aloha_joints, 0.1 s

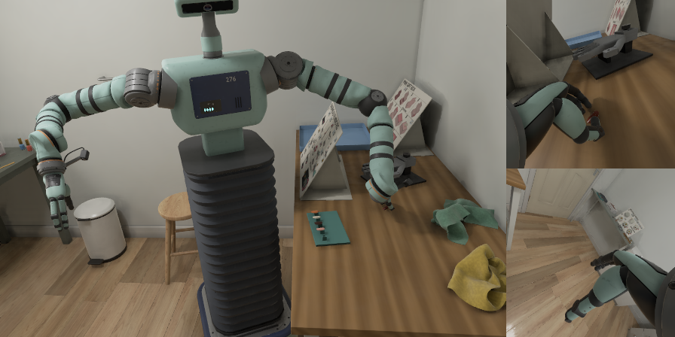R joints -46 70 36 126 84 -59 30, 285 -478 222, 0 0 -100, 100 0 0, 81, tips 13 -10 103, 18 89 104, 3 90 105. L joints 41 63 -79 80 -147 115 3, 284 493 11, 0 50 -86, 100 0 0, 11, tips 14 -23 90, 14 -56 92, 5 -37 63. Torso joints 327. Base. Camera 1165 -184 676, -88 21 -42, 27 96 -8
[0.707, 1.092, -1.381, 1.388, -2.559, 2.014, 0.058, 0.14, 0.014, -0.023, 0.090, 0.014, -0.056, 0.092, 0.005, -0.037, 0.063, -0.798, 1.215, 0.628, 2.204, 1.473, -1.032, 0.519, 1.00, 0.013, -0.010, 0.103, 0.018, 0.089, 0.104, 0.003, 0.090, 0.105, 0.327, 0.000, 0.000, 0.000]

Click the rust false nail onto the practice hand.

[0.724, 1.076, -1.421, 1.360, -2.522, 1.970, 0.078, 0.14, 0.014, -0.022, 0.090, 0.014, -0.056, 0.092, 0.005, -0.037, 0.063, -0.800, 1.215, 0.630, 2.205, 1.474, -1.033, 0.519, 1.00, 0.013, -0.010, 0.103, 0.018, 0.089, 0.104, 0.003, 0.089, 0.105, 0.327, 0.000, 0.000, 0.000]
